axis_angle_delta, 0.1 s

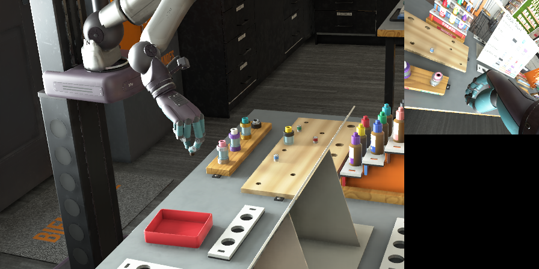R 478 -252 98, -1 0 -100, 97 -23 -1, 3, tips 16 38 123, 24 55 125, 6 57 124, -10 43 56, -22 42 51. Base. Camera 1266 -1505 733, -48 79 -38, 87 49 -8

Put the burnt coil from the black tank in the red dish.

position: 2.5 -8.5 -0.6; rotation: -0.03 -0.03 -1.00 12.0; gripper: 0.0; thumb: 0.1 1.2 -0.5; index: -0.2 -0.7 -0.3; middle: -0.1 -0.7 -0.3; ring: 0.0 0.0 0.0; little: 0.1 -0.1 0.1
base: 0.0 0.0 0.0
